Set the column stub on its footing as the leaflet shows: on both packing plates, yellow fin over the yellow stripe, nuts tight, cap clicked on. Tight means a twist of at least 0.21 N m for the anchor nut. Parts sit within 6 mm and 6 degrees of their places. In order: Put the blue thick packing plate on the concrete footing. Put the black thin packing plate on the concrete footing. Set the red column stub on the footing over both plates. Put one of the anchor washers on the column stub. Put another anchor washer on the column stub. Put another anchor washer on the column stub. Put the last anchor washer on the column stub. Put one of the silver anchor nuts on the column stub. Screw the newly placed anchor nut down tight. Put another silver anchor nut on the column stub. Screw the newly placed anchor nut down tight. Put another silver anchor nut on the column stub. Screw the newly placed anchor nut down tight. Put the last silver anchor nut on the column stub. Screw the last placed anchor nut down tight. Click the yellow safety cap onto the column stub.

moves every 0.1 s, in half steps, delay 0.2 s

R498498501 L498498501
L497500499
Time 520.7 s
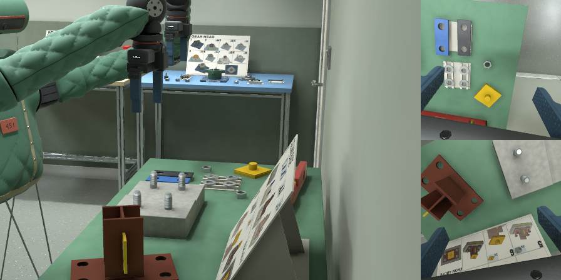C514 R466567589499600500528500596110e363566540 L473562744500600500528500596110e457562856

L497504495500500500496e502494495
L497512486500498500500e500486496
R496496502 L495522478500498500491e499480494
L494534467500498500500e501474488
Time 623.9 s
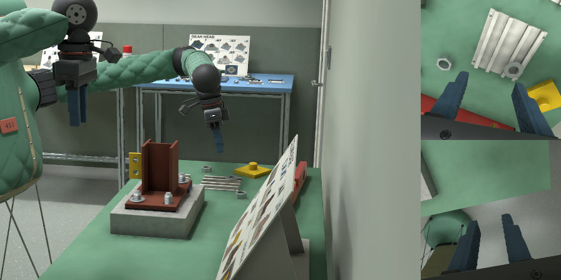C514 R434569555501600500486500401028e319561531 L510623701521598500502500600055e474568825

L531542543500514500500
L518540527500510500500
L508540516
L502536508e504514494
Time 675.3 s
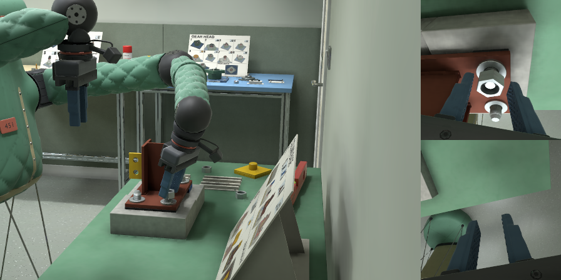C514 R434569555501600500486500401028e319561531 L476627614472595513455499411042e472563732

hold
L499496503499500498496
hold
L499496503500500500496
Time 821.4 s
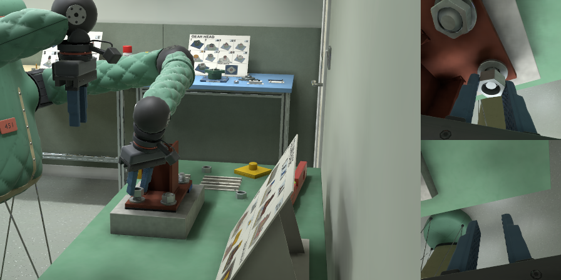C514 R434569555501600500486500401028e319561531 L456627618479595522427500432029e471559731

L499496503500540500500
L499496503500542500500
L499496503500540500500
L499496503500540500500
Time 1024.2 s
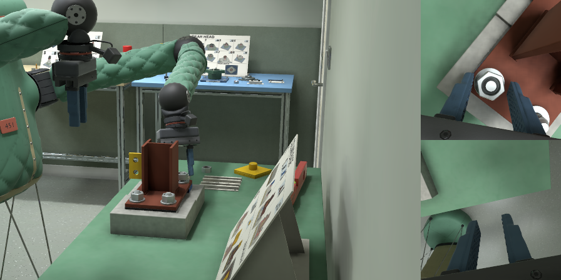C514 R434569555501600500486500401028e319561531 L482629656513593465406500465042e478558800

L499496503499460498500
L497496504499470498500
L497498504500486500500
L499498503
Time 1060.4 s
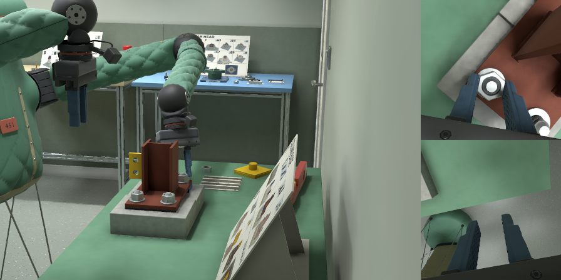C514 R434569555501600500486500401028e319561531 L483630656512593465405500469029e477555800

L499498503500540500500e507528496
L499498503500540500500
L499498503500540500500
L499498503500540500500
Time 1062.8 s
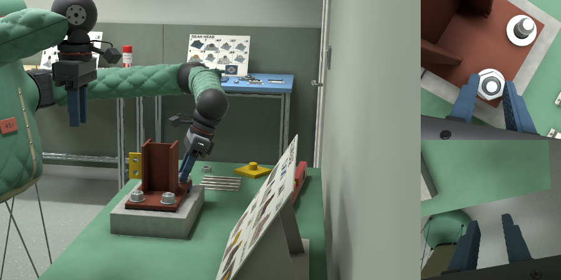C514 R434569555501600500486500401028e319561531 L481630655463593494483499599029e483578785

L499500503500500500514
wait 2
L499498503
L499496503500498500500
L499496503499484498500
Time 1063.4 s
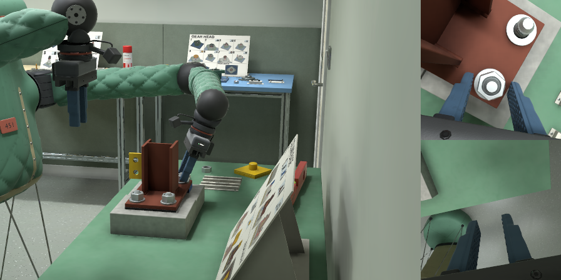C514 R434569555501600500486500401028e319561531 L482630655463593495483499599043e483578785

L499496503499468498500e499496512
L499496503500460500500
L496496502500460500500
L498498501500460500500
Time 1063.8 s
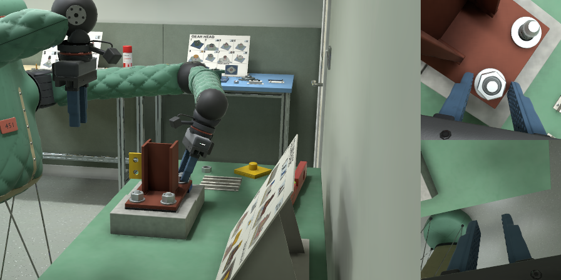C514 R434570555501600500486500401028e319561531 L482630655464593490472499596043e483577787

L499496503498460501500
L498496501498460501500
L499496503499460498500
L499496503499460498500e497484508
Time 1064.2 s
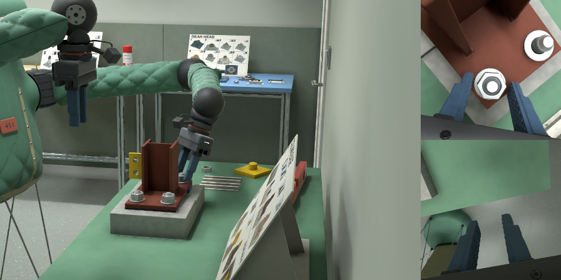C514 R434569555501600500486500401028e319561531 L482630655468593480445499583043e482576793

L499496503500460500500
L498496501500462500500
L499496503500460500500
L499498503499460498500
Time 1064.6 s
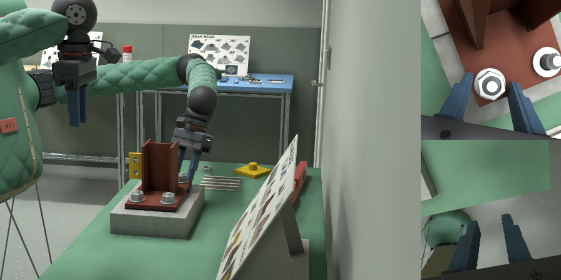C514 R434569555501600500486500401028e319561531 L482630655477593471420499560043e481571798

L497498504499460498500
L496496502500462500500
L499496503498460501500
L499496503498460501500e496480497
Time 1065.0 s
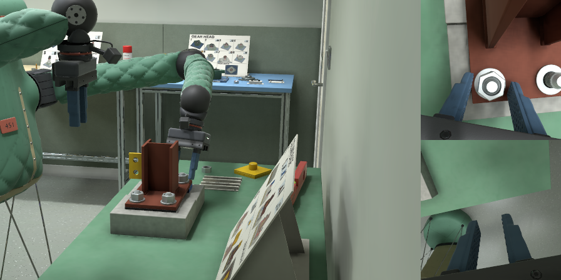C514 R434569555501600500486500401028e319561531 L482630655487593465406500534043e480567801

L499496503500460500500
L498496501499460498500
L499498503499460498500
L497498504500462500500
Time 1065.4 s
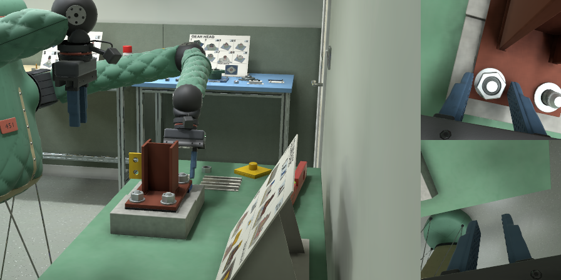C514 R434569555501600500486500401028e319561531 L482630655496593463400499508043e479562802

L497496504500462500500
L499496503500460500500
L499496503500460500500
L499498503500460500500e498478474
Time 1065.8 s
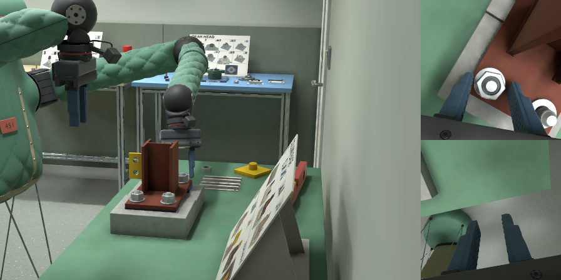C514 R434569555501600500486500401028e319561531 L482630656507593463402500479043e478557801

L499496503502460499500
L499496503502460499500
L497498504499464498500
L498498505499478498500
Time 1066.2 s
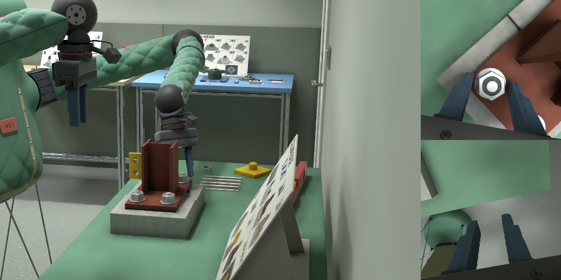C514 R434569555501600500486500401028e319561531 L483630656518593468413500451043e477551797

hold
L499496503
hold
L498496501500500500496
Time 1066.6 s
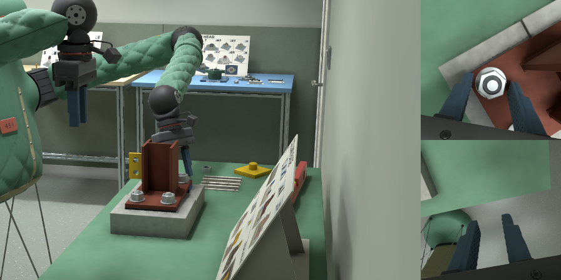C514 R434569555501600500486500401028e319561531 L482630656524593471423500436043e476549795

hold
L498496501
L498496501500500500496
hold
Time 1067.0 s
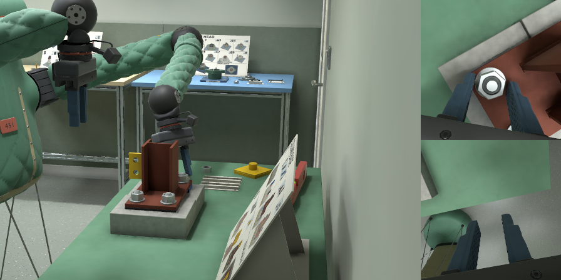C514 R434569555501600500486500401028e319561531 L482630656524593471423500436039e476549795

L499496503500500500496
hold
L498498501500500500496
L498498501
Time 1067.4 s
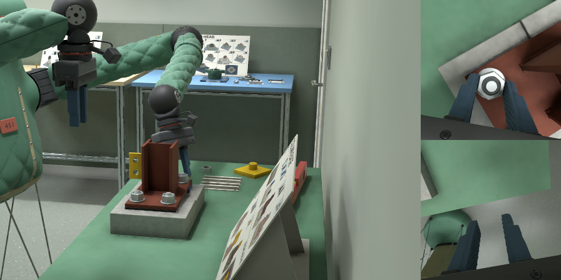C514 R434569555501600500486500401028e319561531 L483629656524593471423500436031e476549795

L498498501500500500496
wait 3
L498498501498516501500
L498498501498534501500
L498498501500540500500e507526510
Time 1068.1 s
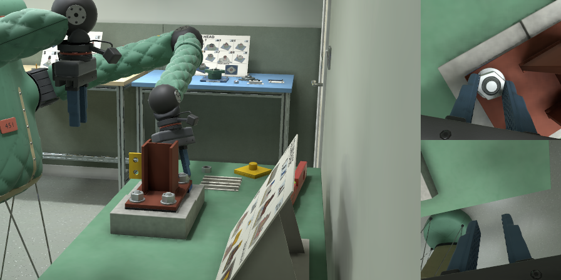C514 R434569555501600500486500401028e319561531 L483629656524593472423500436029e476549794

L498498501500538500500
L498496501500494500500
hold
hold
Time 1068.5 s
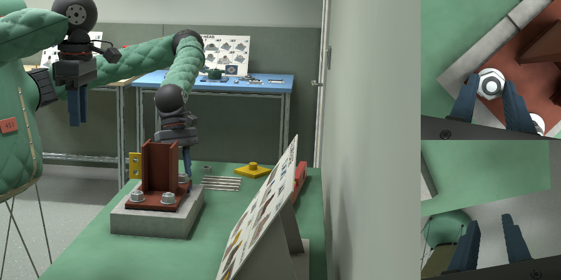C514 R434569555501600500486500401028e319561531 L483629656515593466410499457030e477552797

hold
hold
L497496504498498501490
hold
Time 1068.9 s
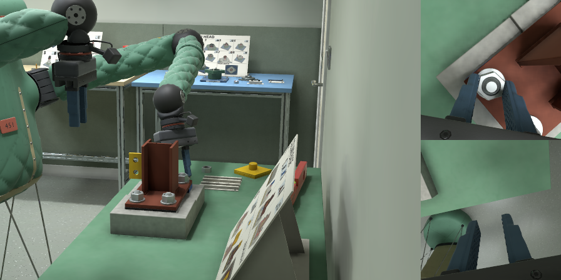C514 R434569555501600500486500401028e319561531 L483630656518593468413500450030e477551797

hold
hold
hold
hold
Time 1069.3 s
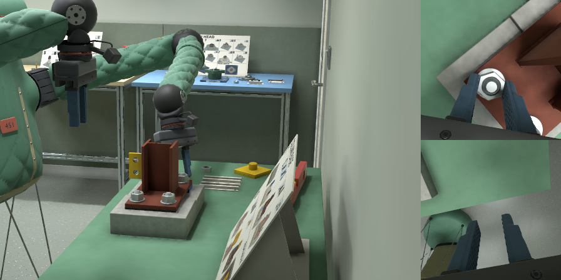C514 R434569555501600500486500401028e319561531 L483630656519593468414500450029e477551797

L496496502500500500500
L496498502500502500500
hold
hold
L496496502500502500500
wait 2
L496496502500504500500
hold
L496496502498504501500
L497496504498506501500
hold
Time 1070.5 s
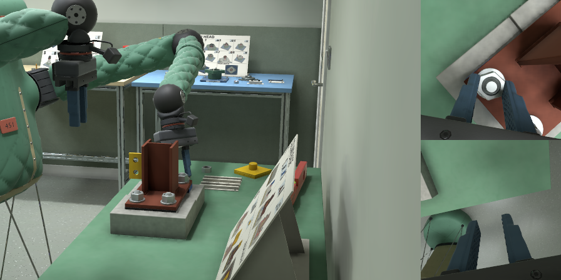C514 R434569555501600500486500401028e319561531 L483630656518593468413500451029e477552797

hold
hold
L496496502500502500515
hold
hold
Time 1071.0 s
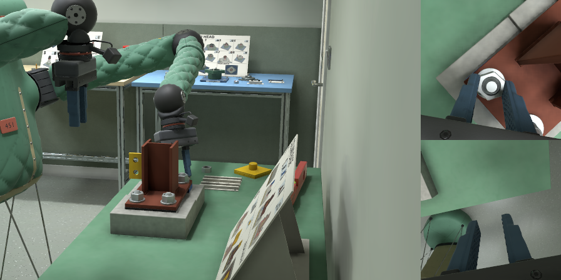C514 R434569555501600500486500401028e319561531 L483630656518593467412500452029e477552798

L499498503
hold
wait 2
L499490503
L497482504
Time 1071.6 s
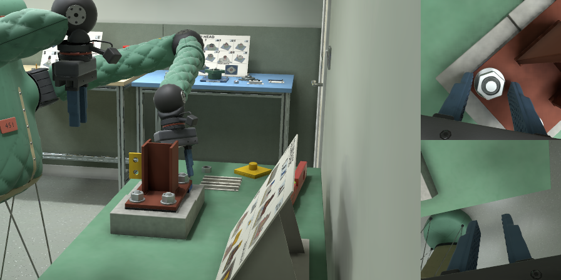C514 R434569555501600500486500401028e319561531 L482630656517593467412500453044e477552798

L499470503
L501460506
L505454527
L508458552
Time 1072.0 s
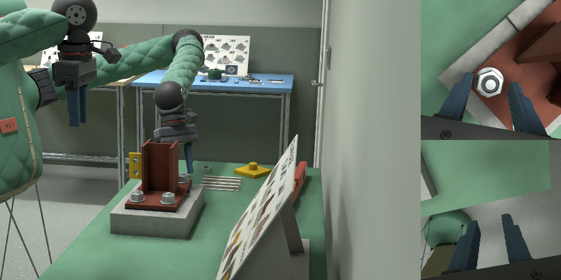C514 R434569555501600500486500401028e319561531 L482626656517593467412500453044e476551798

L515476578e489504566
L518496592e487516576
L518506596e484518582
L517510595e482522579
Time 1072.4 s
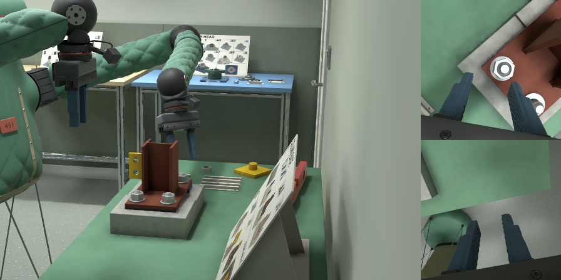C514 R434569555501600500486500401028e319561531 L484619665518593467412500453044e474549809

L515508591500496500500e479520578
L515508596500492500503e475522580
L517506595500490500500e474522576
L518510596500490500500e470524574
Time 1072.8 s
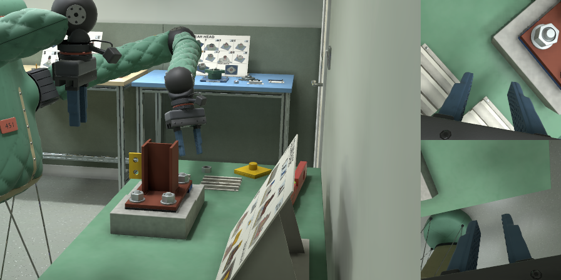C514 R434569555501600500486500401028e319561531 L489621688518593467413500451044e467553833

L518508592500488500500e469526572
L517506595500488500500e466526569
L518504596500488500500e460522572
L516506597500490500500e458524571
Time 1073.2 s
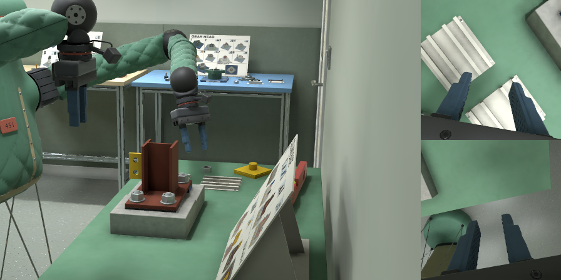C514 R434569555501600500486500401028e319561531 L492623708521593468417500444047e458558851

L515516591500490500500e460526563
L519528587500488500500
L515544569500488500500
L510556551500488500500
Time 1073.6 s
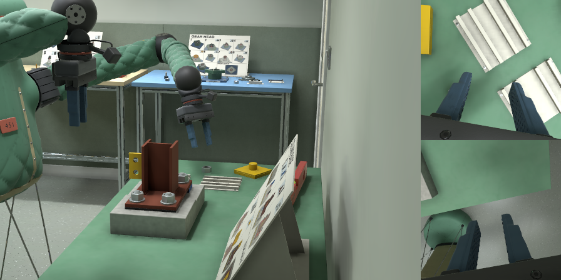C514 R434569555501600500486500401028e319561531 L496626726523592470421499438047e450561864

L506552533502492499500
L504536521502494499500
L503524514
L500514509
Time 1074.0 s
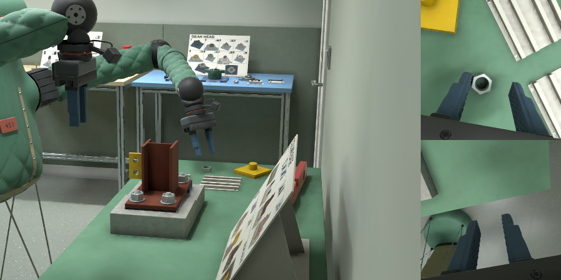C514 R434569555501600500486500401028e319561531 L498637737525592472426500432047e445568872

L500506504
hold
hold
hold
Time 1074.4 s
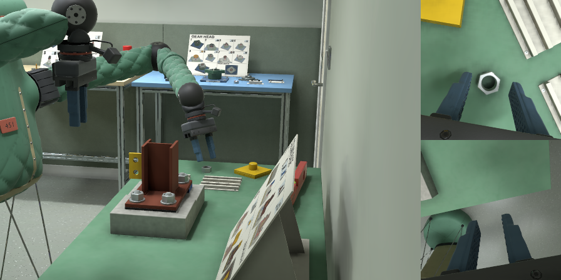C514 R434569555501600500486500401028e319561531 L499641739526593472427500431047e445570873

L497502504
L497508504498500501496
L496516502e509504491
L496522502500500500495e511504490
L496524502e511504490
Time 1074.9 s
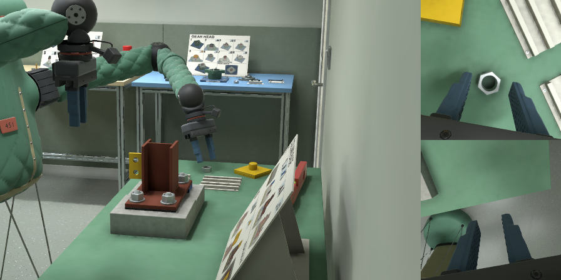C514 R434569555501600500486500401028e319561531 L499642739526593472427500431047e444571873

L499522503
L499516503
L499512503
L498506501
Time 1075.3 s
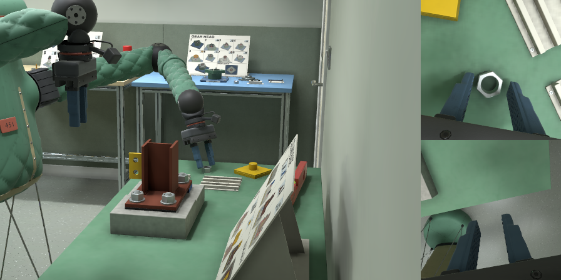C514 R434569555501600500486500401028e319561531 L499647739526593472427500431042e445572872

hold
hold
L499496503500500500495
hold
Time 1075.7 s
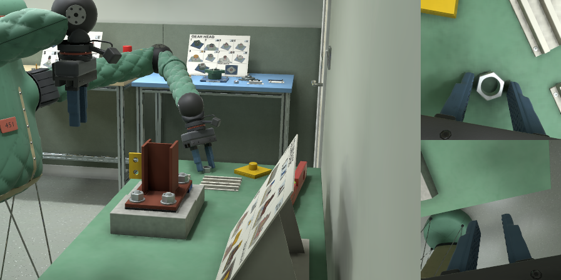C514 R434569555501600500486500401028e319561531 L499649739526593472427500431042e446572872

hold
hold
L499498503500500500463
hold
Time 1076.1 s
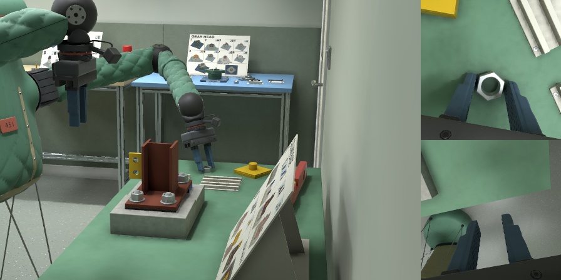C514 R434569555501600500486500401028e319561531 L499649739526593472427500431037e446572872

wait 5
L498496501
L498494501
L499490503
L499484503
L497476504
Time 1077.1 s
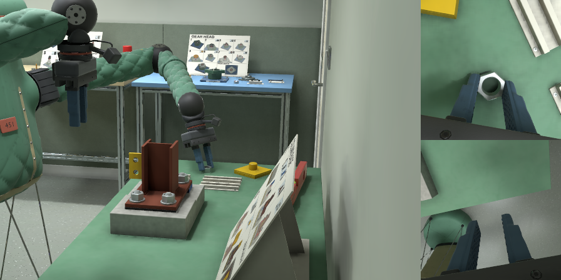C514 R434569555501600500486500401028e319561531 L499649739525593473427500431029e446572872

L497466504
L496458502
L494456492
L490454480e514476479
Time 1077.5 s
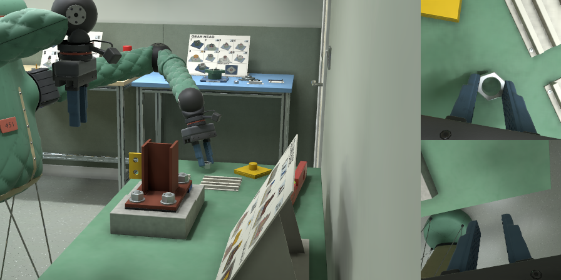C514 R434569555501600500486500401028e319561531 L499644739526593472427500431029e445571873

L484456463500498500500e525470465
L476462449500496500500e535472453
L472470440500494500500e540474446
L472476440498494501500e540476442
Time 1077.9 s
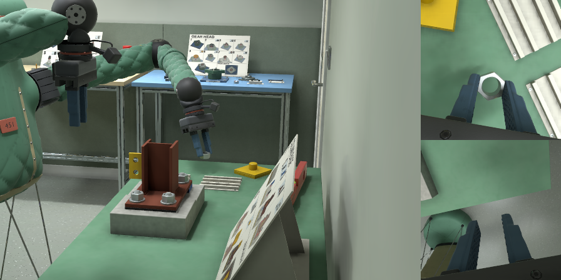C514 R434569555501600500486500401028e319561531 L497635735526593473428499431029e446566870

L470478441498492501500e539476440
L468478442500492500500e539478440
L466478441500492500500e538476434
L467476440500492500500e536472430
